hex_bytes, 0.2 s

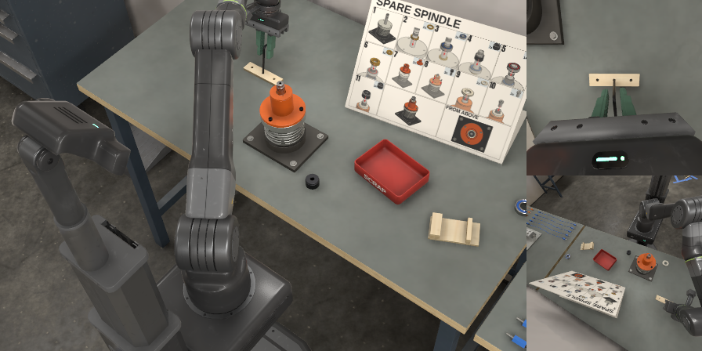R -104 1278 1439, -12 98 -18, -82 1 57, 20. Base. Camera 1349, -7 78 62, 100 9 0

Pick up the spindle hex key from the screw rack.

8057FF80B800800800D0F800800800
